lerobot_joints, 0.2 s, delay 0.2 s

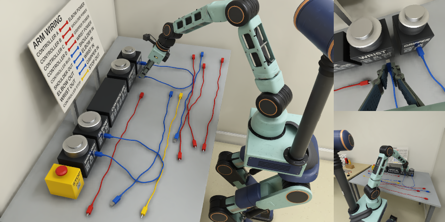R joints 24 26 -1 102 28 27 -47, 610 -202 60, 50 0 -87, 0 -100 0, 13. Torso joints 206. Base. Camera 188 1059 1055, 17 -71 -68, -97 -24 0
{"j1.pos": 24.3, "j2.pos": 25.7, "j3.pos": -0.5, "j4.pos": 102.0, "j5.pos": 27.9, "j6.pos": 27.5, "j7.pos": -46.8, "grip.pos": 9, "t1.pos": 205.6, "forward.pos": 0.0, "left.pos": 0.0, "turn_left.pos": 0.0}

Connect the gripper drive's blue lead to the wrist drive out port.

{"j1.pos": 24.2, "j2.pos": 26.8, "j3.pos": -0.6, "j4.pos": 100.6, "j5.pos": 27.7, "j6.pos": 27.8, "j7.pos": -46.5, "grip.pos": 0, "t1.pos": 205.6, "forward.pos": 0.0, "left.pos": 0.0, "turn_left.pos": 0.0}
